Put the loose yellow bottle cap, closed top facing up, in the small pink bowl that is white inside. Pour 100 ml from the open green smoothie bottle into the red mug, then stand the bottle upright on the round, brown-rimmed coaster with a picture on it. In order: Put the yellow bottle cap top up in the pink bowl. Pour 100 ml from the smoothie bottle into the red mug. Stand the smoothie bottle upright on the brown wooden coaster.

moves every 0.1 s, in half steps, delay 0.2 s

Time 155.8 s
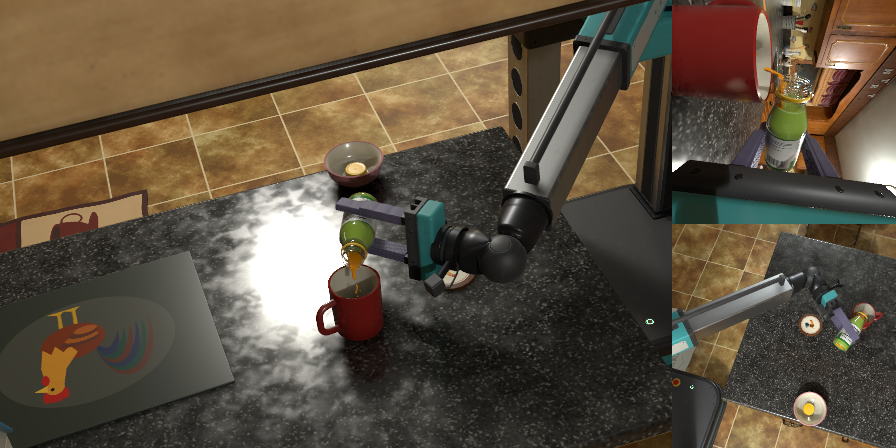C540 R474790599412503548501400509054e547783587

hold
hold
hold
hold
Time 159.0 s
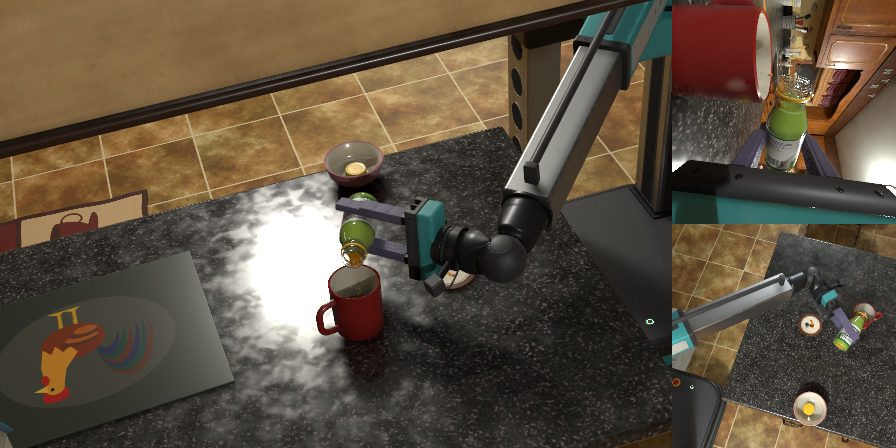C540 R474790599412503548501400509054e547783587

hold
hold
hold
hold
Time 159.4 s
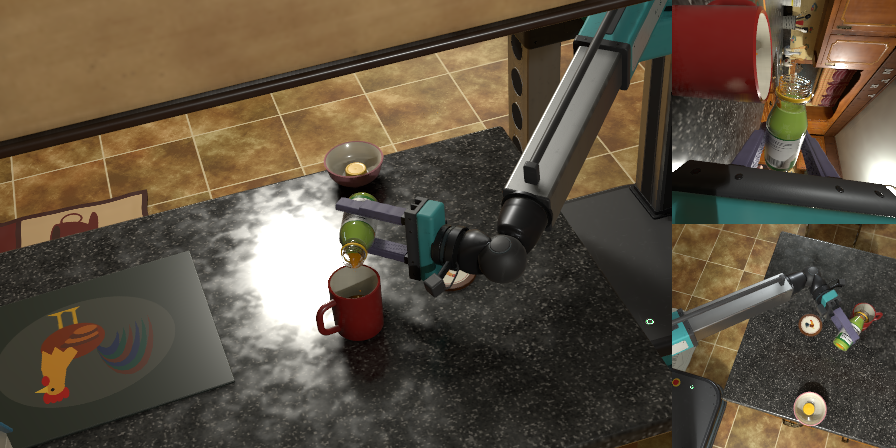C540 R474790599412504548501400509054e547783587

hold
hold
hold
hold
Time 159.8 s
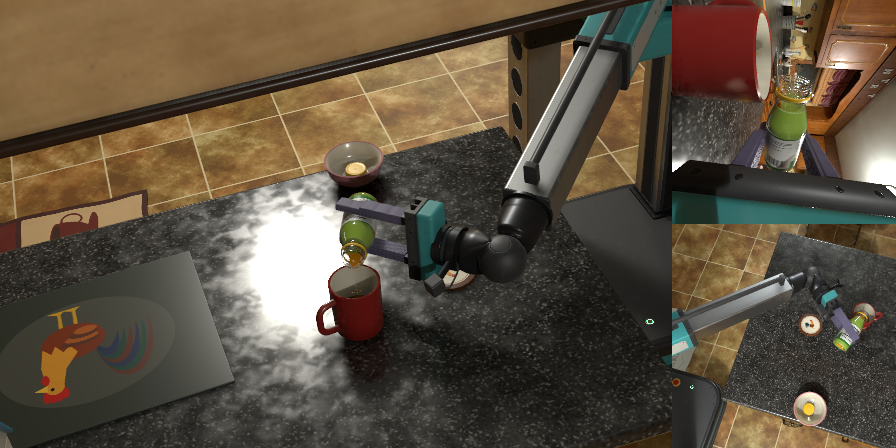C540 R474790599412504548501400509054e547783587

hold
hold
hold
hold
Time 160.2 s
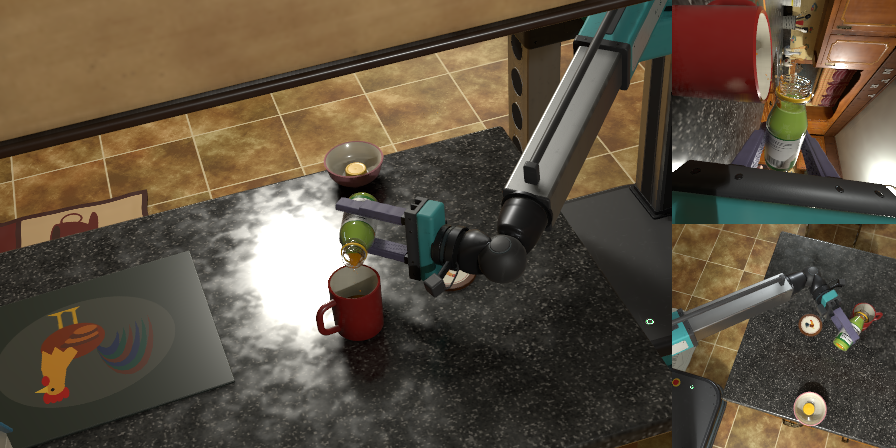C540 R474790599412503548501400509054e547783587

hold
hold
hold
hold
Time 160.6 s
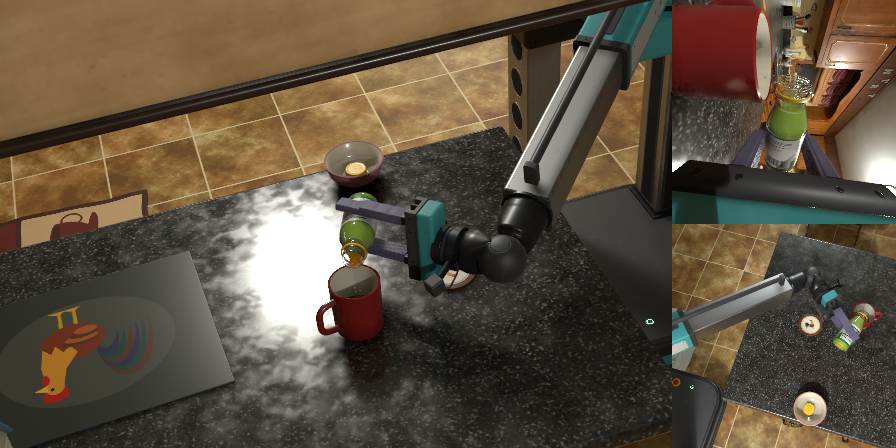C540 R474790599412503548501400509054e547783587

hold
hold
hold
hold
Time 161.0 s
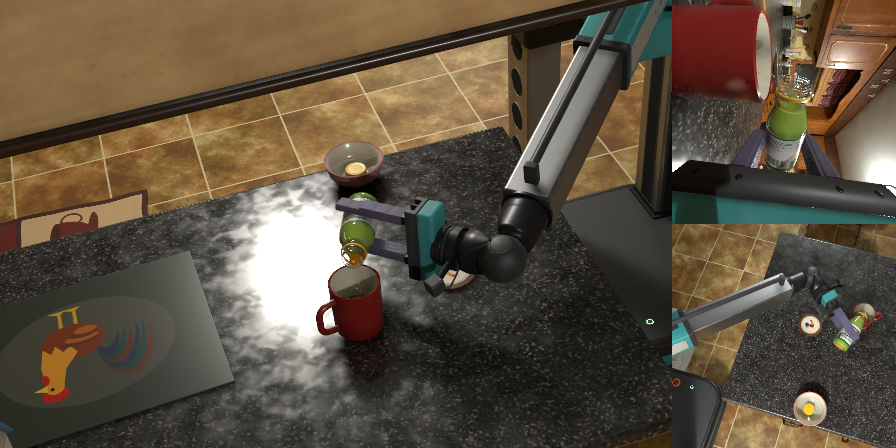C540 R474790599412503548501400509054e547783587

hold
hold
hold
hold
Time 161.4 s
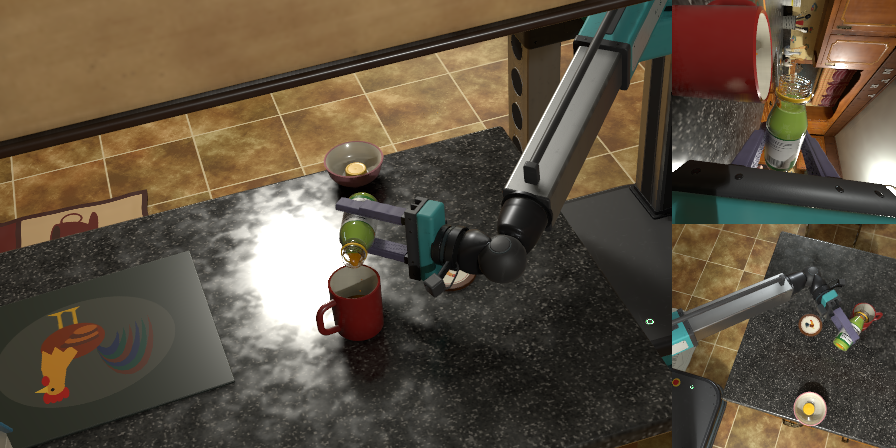C540 R474790599412503548501400509054e547783587

hold
hold
hold
hold
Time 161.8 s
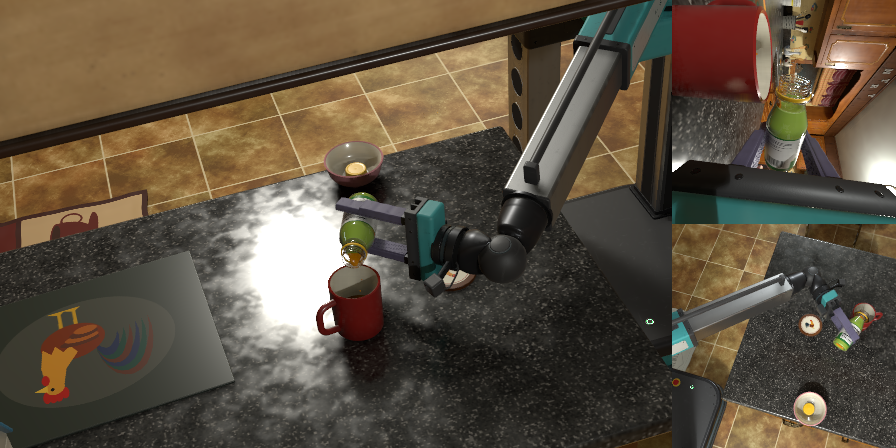C540 R474790599412503548501400509054e547783587

hold
hold
R502500501495500501500
R502506501489500503500
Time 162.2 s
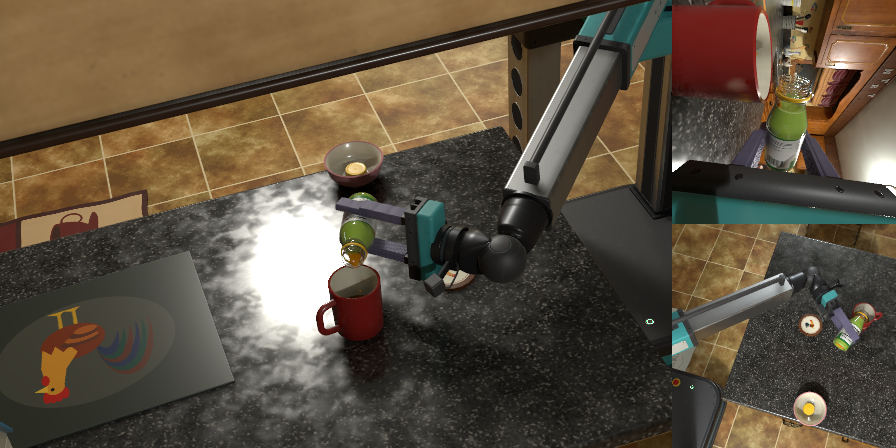C540 R474790599412503548501400509054e547783587

R502508501485500502500
R500512500478500501500
R500512500473500502500
R499514497470500503500
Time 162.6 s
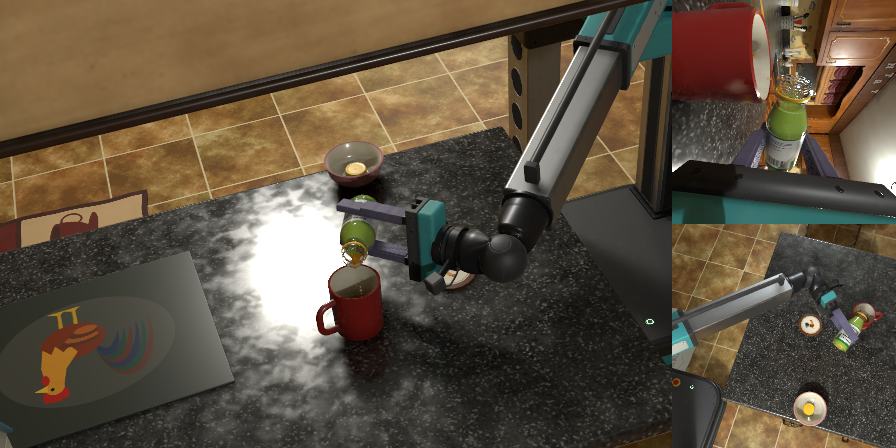C540 R474791599412506548503402518054e547782588

R499512495470500503500
R500508496472500504500
R504504500472500504500
R509500501470500503500
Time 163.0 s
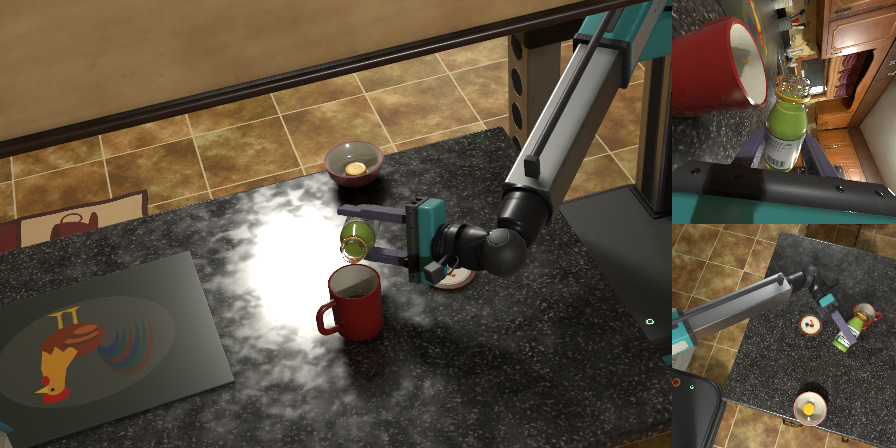C540 R474794599412515545505408539054e547780589

R513498501470500503500
R518498502472500504500
R522498502472500504500
R526496500472500504500
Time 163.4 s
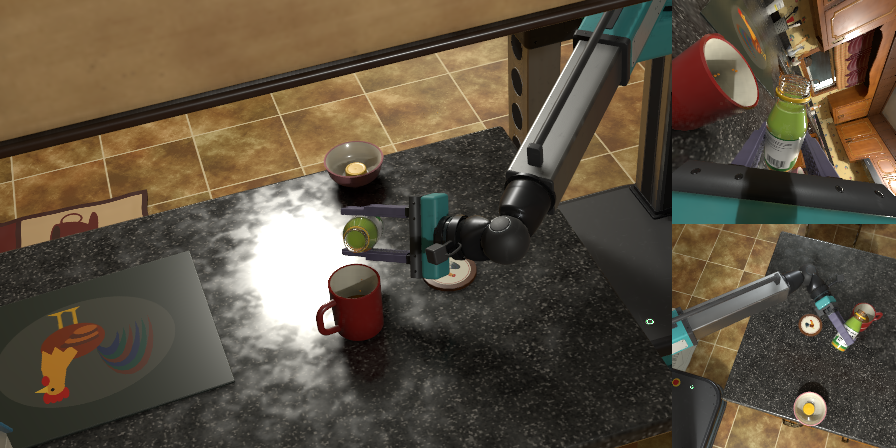C540 R476795599412522542507418557054e550776592

R528494501472500504500
R531496500470500503500
R532496498470500503500
R534494498472500504500
